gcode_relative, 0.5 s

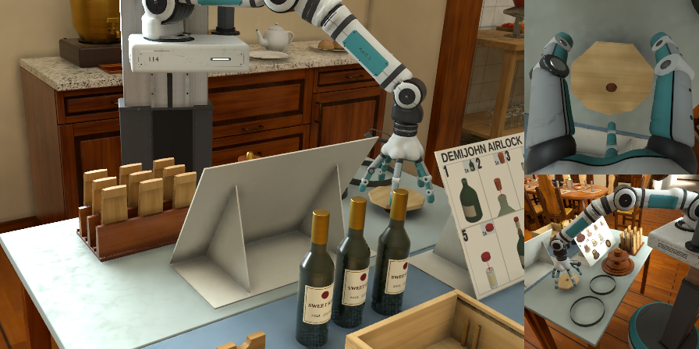R 491 548 60, 0 0 -100, 26 96 0, 158, tips 0 -90 147, 86 -28 147, 53 73 147, -53 73 147, -85 -28 147. Base. Camera 1796 -152 624, -91 23 -35, 23 97 4

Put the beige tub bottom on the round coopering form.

G91 G1 X-0.9 Y-1.1 Z-19.5 A0.0 B0.0 C0.0 S146.6
M100 (thumb) 0.0 9.8 0.0
M100 (index) -9.9 3.3 0.1
M100 (middle) -5.6 -7.6 0.1
M100 (ring) 5.6 -7.6 0.1
M100 (little) 9.9 3.3 0.1
